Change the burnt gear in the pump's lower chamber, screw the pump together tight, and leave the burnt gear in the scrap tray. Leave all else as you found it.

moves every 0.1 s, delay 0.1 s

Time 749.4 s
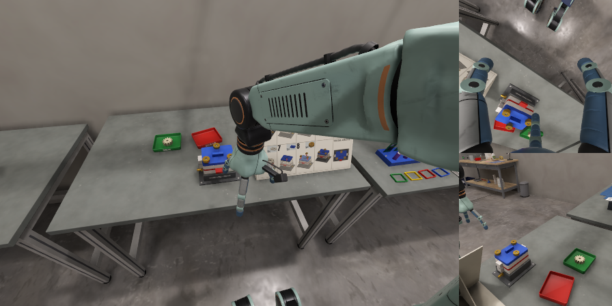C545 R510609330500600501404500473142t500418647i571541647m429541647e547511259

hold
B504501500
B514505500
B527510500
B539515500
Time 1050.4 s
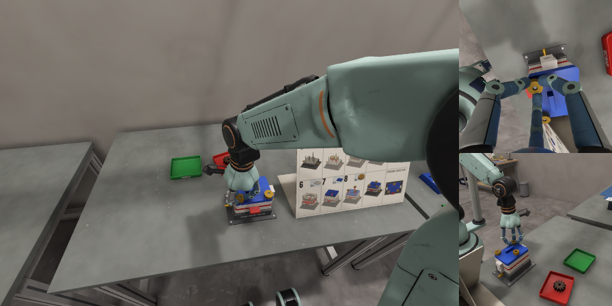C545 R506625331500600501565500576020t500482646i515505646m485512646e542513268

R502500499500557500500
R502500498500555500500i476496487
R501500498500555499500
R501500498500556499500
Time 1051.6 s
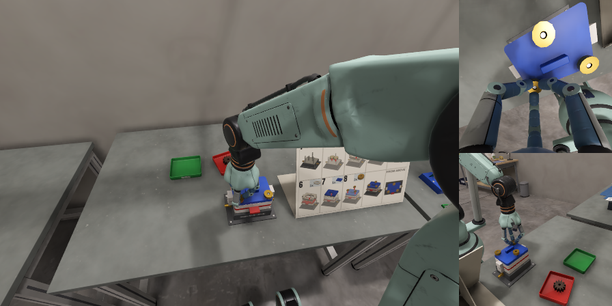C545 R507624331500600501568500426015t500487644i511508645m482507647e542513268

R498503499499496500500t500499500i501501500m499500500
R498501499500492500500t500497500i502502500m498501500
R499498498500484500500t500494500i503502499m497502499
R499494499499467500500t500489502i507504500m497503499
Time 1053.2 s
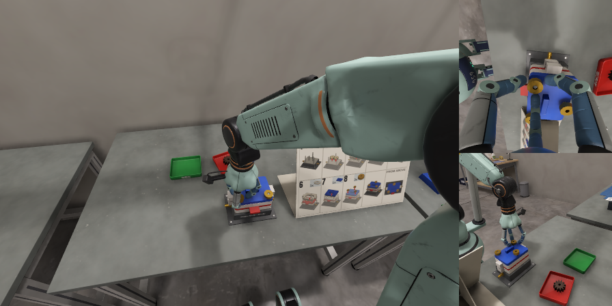C545 R507625331500600500526500597035t500475646i522513646m478513646e542514268

hold
Rt500504500i496497500m504498500
hold
Ri496497500m504498500
Rt500504501i496498500m504498500
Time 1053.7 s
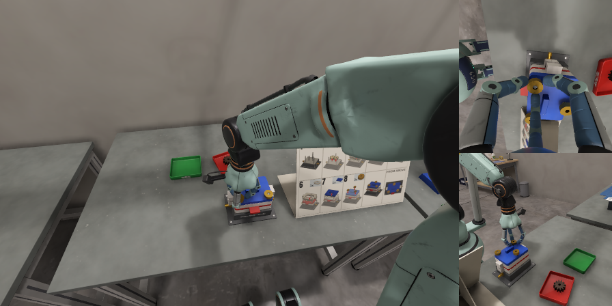C545 R507625331500600500526500597028t500478646i519511647m481511647e542514268

Ri496498500m504498500
Rt500504500i495498500m504498500
Rt500505497i494497497m506497497
Rt500514493i482490490m517490490
Rt500523487i472484480m527484480
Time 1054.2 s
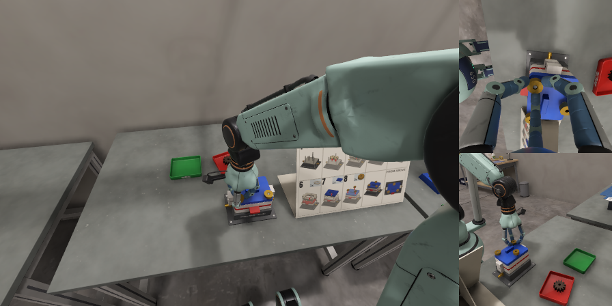C545 R507625331500600500526500597023t500480647i517510647m483510647e542514268

Rt500525486i470482478m529482478
Ri472482478
R500499500500505500500
R500499500500512500500i473482479
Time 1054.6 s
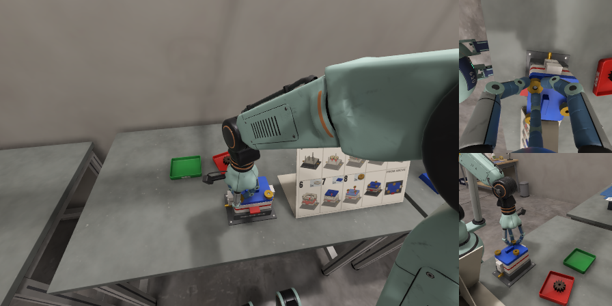C545 R507625331500600500527500596020t500482646i515510646m485509646e542514268

R500499500501526500500
R500499500501539500500
R500499500500545500500i471484479m526481480
R500499500500547500500
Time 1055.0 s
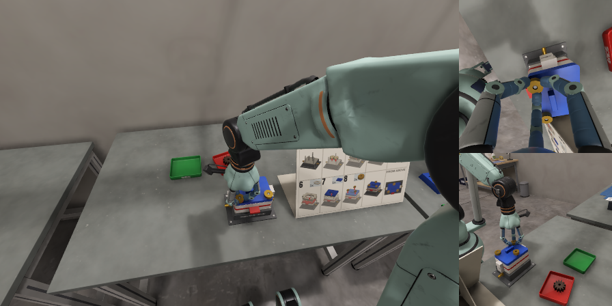C545 R507625331500600500566500575020t500482646i516508646m487511645e542514268

R499499501500547500500m524479480
R499499501501543499500
R499499501501526499500i469487479m522477481
R499499501500509500500
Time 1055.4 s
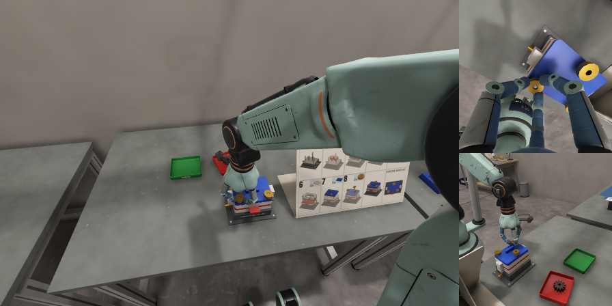C545 R507625330500600500598500519020t500482646i518505646m489513645e542514268

Ri467490478m519474481
hold
Rt500519490i474492485m518481486
Rt500507497i491497496m506493496
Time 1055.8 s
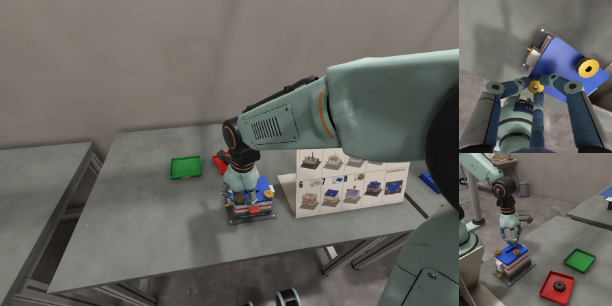C545 R507625330500600500599500516020t500481646i518506646m489513645e542514268

Rt500499500i501500500m499501500
R500499502t500497500i502501500m497501500
Rt500495500i504502500m496502500
Rt500495500i504505500m493500500
Rt500496500i502505500m492499500
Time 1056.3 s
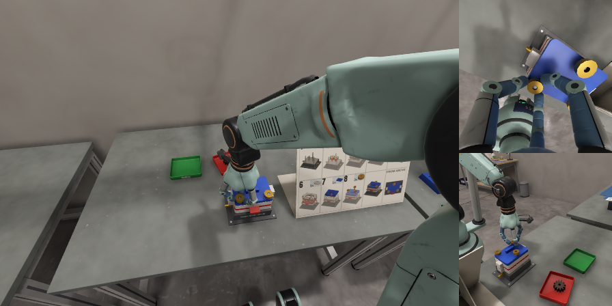C545 R507625331500600500599500516029t500477646i521507646m485516646e542514268

Rt500498500i500504500m494498501
Rm497498501
Ri500502500
R500499500
R500493500
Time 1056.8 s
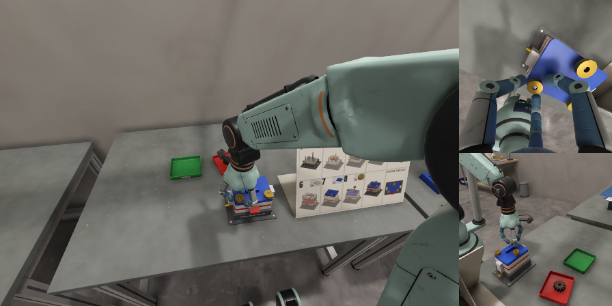C545 R507625331500600500599500516035t500474646i522512646m478514647e542514268

R500487500500498500500
R501487502500483500500
R502491505500467500500
R503496507500456500500
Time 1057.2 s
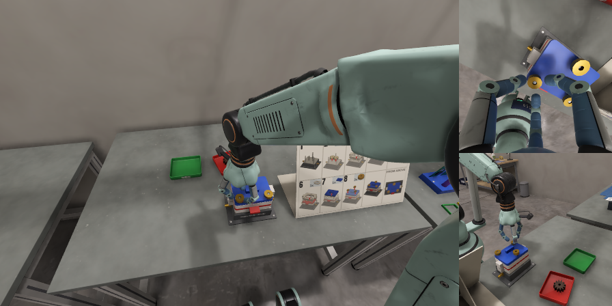C545 R507621331500600500596500527035t500474646i522513646m478513647e543513266

R503499507500450500500
R504500507500446500500
R504500507500447501500
R503500507499448501500
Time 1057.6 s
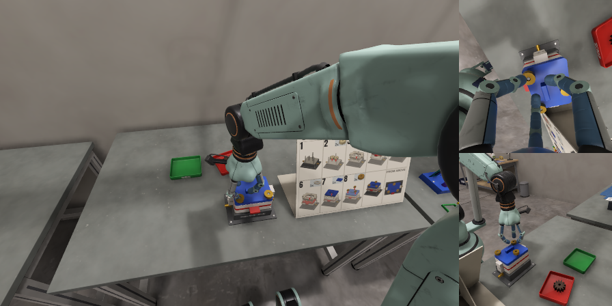C545 R508619334500600501553499585035t500474646i522513646m478513647e543513267

R503500507500447500500
R503501507500447500500
R504500507500446500500
R504500508500448500500
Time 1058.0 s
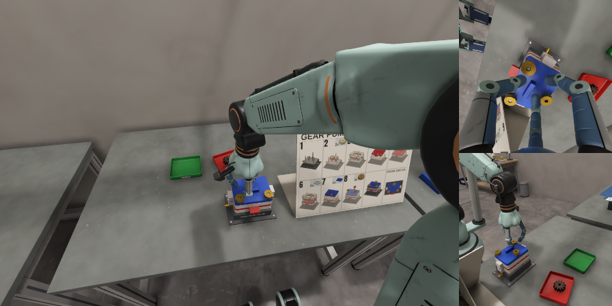C545 R510620337500600500475500597035t500474646i522513646m478513647e542514269

R503500508500448500500
R503500507500447500500
R503500507500447500500
R504500507500446501500
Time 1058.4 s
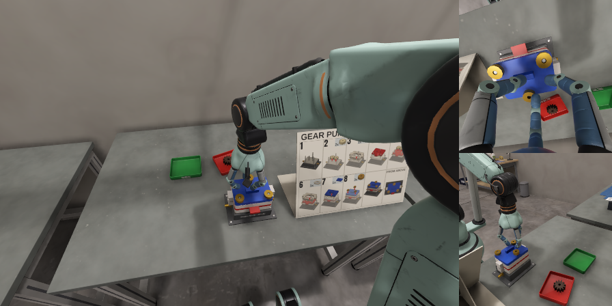C545 R511620341500600500413500549035t500474646i522513646m478513647e542515271

R504500507500446501500
R504500507500446500500
R503500507500447500500
R503500508500447500500
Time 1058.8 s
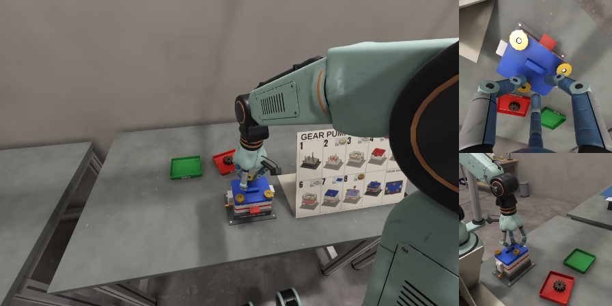C545 R513620344500600499405500470035t500474646i522513646m478513647e541515273

R504500508501446500500
R504500507501447500500
R503500507500448500500
R503502506500454500500
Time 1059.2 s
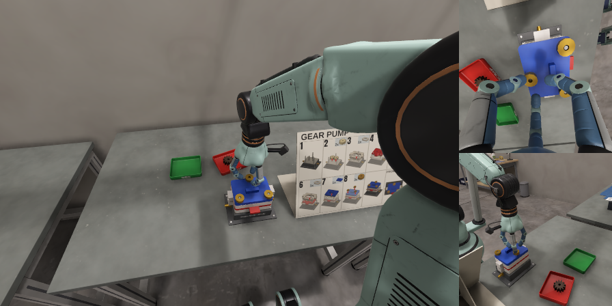C545 R514619347500600500457500410035t500474646i522513646m478513647e541516275

R502505505500461501500
R501509503500477501500
R501511501500493500500
R500508499
